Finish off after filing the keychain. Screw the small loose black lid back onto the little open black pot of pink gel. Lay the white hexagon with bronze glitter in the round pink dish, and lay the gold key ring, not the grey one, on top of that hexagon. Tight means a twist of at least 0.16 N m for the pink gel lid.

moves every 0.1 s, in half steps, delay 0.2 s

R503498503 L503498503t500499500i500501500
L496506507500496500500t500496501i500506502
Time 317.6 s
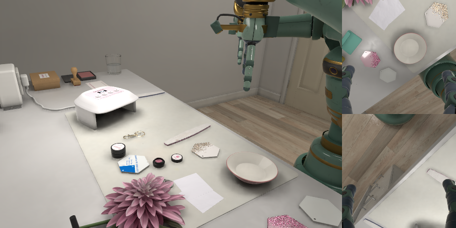C525 R553540439500600500477500403083t500451596i500549597e575523492 L534531354500600500523500597083t500550596i500451597e584514326

L484520515500488500500t500487504i500520505
L468540527500476500500t500495500i500504500
L451560540499464501500t500497499i500501498
L440572549499458501500t500495498i500502497
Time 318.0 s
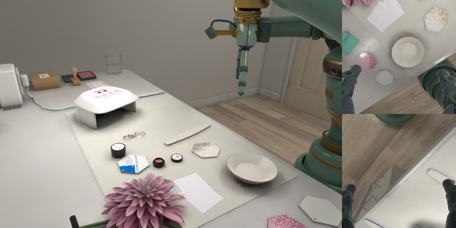C525 R553540439500600500477500403083t500451596i500549597e575522492 L531534356500600500517500599071t500542599i500460600e582515327

L436580553500456500500t500492499i500506498
L439582550500454500500t500491499i500509499
L444582544499456501500t500492499i500510499
L455580538500458503500t500493500i500512500
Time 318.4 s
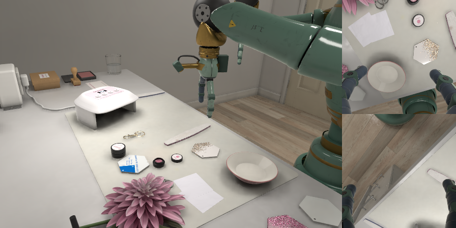C525 R553540439500600500477500403083t500451596i500549597e575522492 L515553368501600500480500598058t500534597i500466597e569522338

L465580530501460501500t500495500i500511500
L476568521500468500500t500495500i500505500
L489552512499478501500t500494500i500504500
L499530504499488501500t500501500i500503500
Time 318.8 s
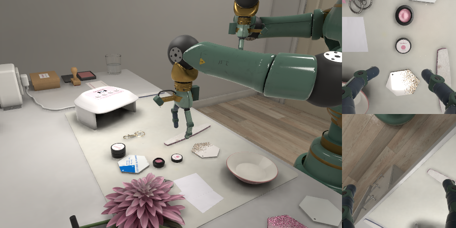C525 R553540439500600500477500403083t500451596i500549597e575522492 L506571374501600500452500588039t500527596i500477597e563530347

L501510501t500494499i500515497
Lt500498500i500501500
Lt500487498i500513496
Lt500499500i500494501
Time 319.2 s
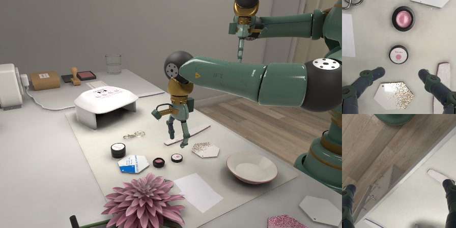C525 R553540439500600500477500403083t500451596i500549597e575522492 L506575375500600500448500585028t500523596i500484596e563531348

hold
L504496501
L506494503
Le496492502
